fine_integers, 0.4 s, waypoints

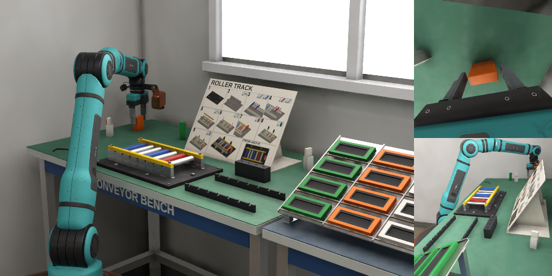R 567 644 867, 0 0 -100, 81 59 0, 74. Base. Camera -496 -1936 1508, 46 85 -25, 88 -48 -1
56707,64402,86724,14234,27998,42,7438,0,0,0

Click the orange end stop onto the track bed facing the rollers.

56679,64449,86319,14238,27992,46,3438,-4,1,1
